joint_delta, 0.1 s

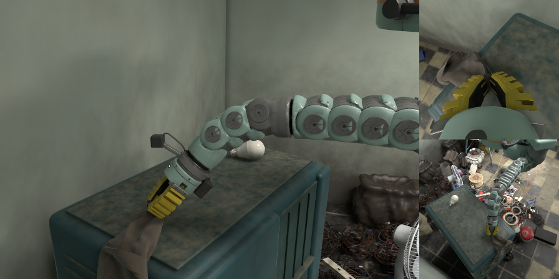R joints 85 31 -19 -2 30 -16 138, 654 -448 51, 65 -20 -73, -30 -95 -1, 4. Torso joints 603. Camera 867 180 427, -44 -83 -34, -88 47 0

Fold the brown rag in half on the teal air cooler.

R570498480507511492482502
